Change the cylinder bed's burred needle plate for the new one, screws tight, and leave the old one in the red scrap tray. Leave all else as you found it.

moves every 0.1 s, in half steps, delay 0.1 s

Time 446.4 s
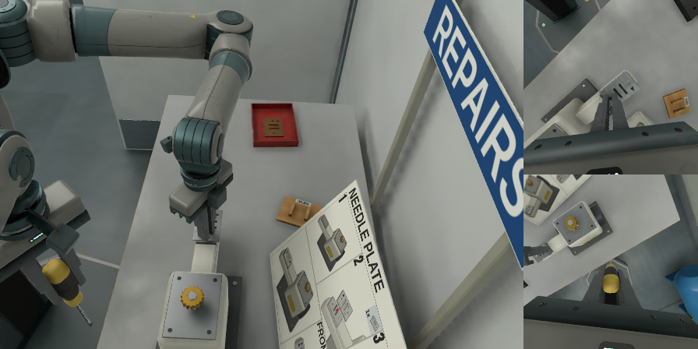C549 R434648329500600500433500425029e418596248 L479689380500600500560500580008e487625465

L499500502500538500500
L499500502500538500500
L499500502500538500500
L499500502501540498500
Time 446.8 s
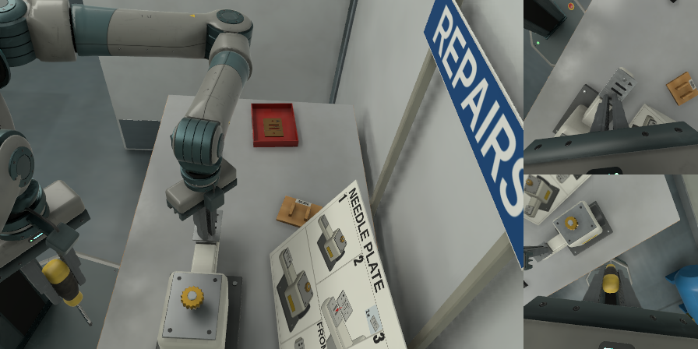C549 R434648329500600500433500425029e418596248 L479689380500600500576500565008e487625465

L499500502501540498500
L499500502500532500500
L499500502500518500500
L499500502500508500500
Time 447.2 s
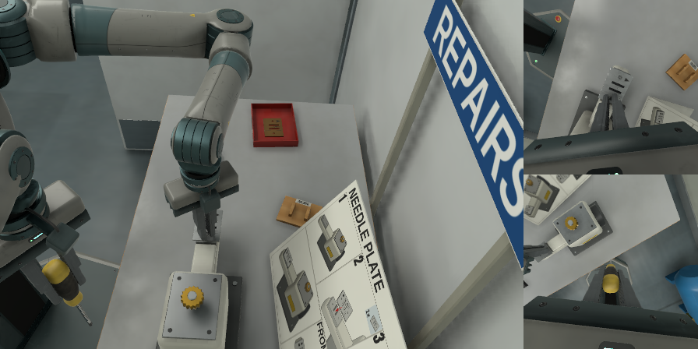C549 R434648329500600500433500425029e418596248 L479689380500600500588500547008e487624465

hold
hold
hold
L499498502500500500514
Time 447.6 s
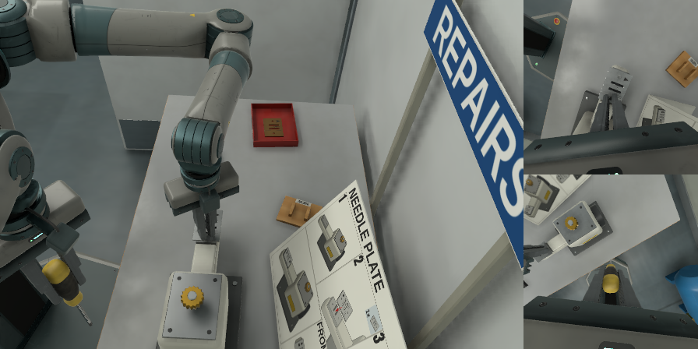C549 R434648329500600500433500425029e418596248 L479689380500600500589500545008e487624465

L499498502500500500507
hold
hold
hold
